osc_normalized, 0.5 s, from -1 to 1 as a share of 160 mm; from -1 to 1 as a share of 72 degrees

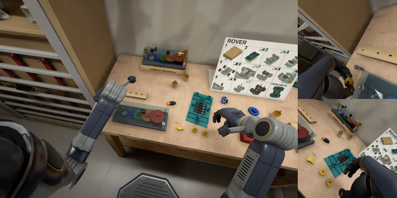R 399 -219 144, 0 0 -100, 97 26 0, 36, tips 15 21 124, 24 72 126, 6 72 125, -10 40 66, -21 39 59. L 432 277 106, -1 0 -100, -53 -85 0, 18, tips 15 -31 124, 23 -63 125, 7 -64 125, -10 -43 56, -22 -42 51. Base. Head 12 55. Camera 103 15 685, 56 12 -82, 21 -98 0

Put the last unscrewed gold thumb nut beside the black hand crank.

[0.000, 0.000, 0.000, 0.000, 0.000, 0.000, 0.25, 0.000, 0.000, 0.000, 0.000, 0.000, 0.000, 0.000, 0.000, 0.000, 0.000, 0.000, 0.000, 0.000, 0.000, 0.000, -0.054, 0.234, -0.019, -0.004, 0.002, -0.270, 0.95, 0.005, -0.022, -0.011, -0.001, 0.017, -0.004, -0.005, 0.011, -0.005, 0.000, 0.000, 0.000, 0.000, 0.000, 0.000, 0.000, 0.000, 0.000, 0.000, 0.000]
